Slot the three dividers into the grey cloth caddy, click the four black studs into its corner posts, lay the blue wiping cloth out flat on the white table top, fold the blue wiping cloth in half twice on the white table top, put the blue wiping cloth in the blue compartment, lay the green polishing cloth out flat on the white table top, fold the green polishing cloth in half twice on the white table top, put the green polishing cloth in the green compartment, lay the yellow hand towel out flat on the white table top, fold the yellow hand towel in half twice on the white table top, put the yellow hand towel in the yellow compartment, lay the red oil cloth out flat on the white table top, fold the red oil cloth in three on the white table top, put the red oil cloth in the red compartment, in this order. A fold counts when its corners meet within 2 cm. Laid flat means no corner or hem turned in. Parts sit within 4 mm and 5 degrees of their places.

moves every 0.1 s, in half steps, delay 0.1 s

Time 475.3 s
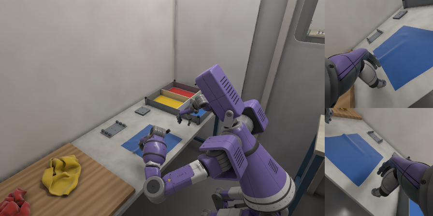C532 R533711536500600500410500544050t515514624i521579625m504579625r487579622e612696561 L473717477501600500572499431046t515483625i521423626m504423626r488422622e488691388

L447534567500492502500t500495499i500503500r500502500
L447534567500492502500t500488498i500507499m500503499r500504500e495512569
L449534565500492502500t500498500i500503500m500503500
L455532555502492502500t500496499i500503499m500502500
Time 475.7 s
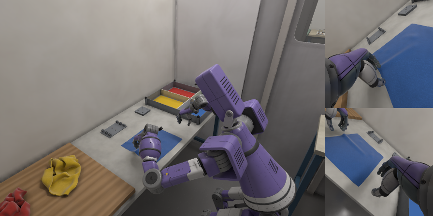C532 R533711536500600500410500544050t515514624i521579625m504579625r487579622e612696561 L461725491501600499576499435036t515477624i521427625m504425625r488425622e487695403

L471530535t500505501i500499501m500500501
L484528518500498502500m500501501
L491528506
L496528501m500501500
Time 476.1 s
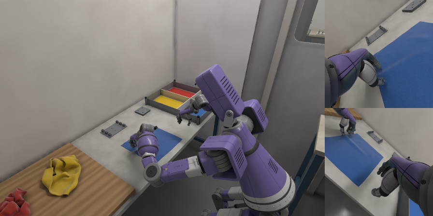C532 R533711536500600500410500544050t515514624i521579625m504579625r487579622e612696561 L454731500501600499579499438034t515477624i521428626m504427625r488427622e487697412

L498526502
L498524502
L500520502
L500514502
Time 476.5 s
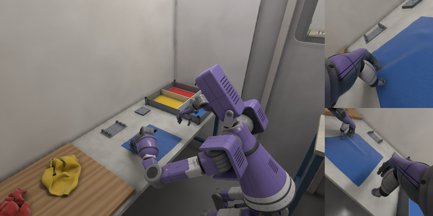C532 R533711536500600500410500544050t515514624i521579625m504579625r487579622e612696561 L454737500500600499579500438035t515478624i521428626m504428625r488427622e488700412

hold
hold
L498508500t500502500i501497500m500497500r500498500
L497508503t500503500i501495499m500496500
L495508503t500508500i501490499m500491500r500494500
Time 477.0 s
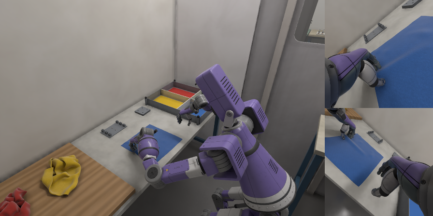C532 R533711536500600500410500544050t515514624i521579625m504579625r487579622e612696561 L453738501500600500579500438035t515479624i521429625m504428625r488427622e489700412

L495508503t500508500i500490500m500492500
Li500495500m500492500
Lt500506501i500500501m500494501
L500508498i500502501
